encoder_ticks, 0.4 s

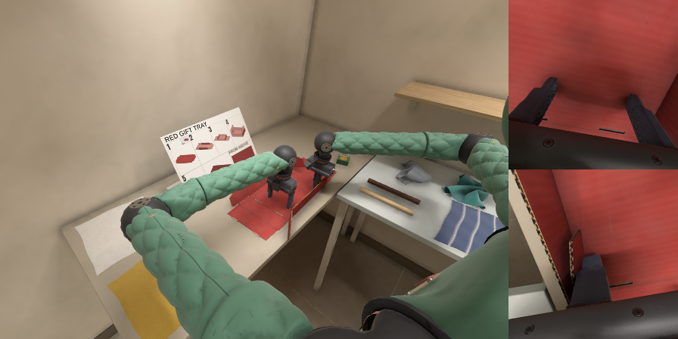R joints 77 54 -88 110 79 -85 -59, 726 -272 30, 0 0 -100, 91 42 0, 0. L joints 74 21 -86 100 -106 91 13, 713 -82 15, 0 0 -100, -91 -41 0, 85. Torso joints 625. Base. Camera 79 349 701, 73 -36 -58, -42 -91 3
2922,2667,1052,3298,2951,1086,1378,0,2887,2287,1072,3186,845,3079,2192,85,625,0,0,2048

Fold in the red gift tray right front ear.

2937,2649,1051,3232,2968,1086,1329,0,2883,2287,1069,3183,841,3075,2191,85,625,0,0,2048
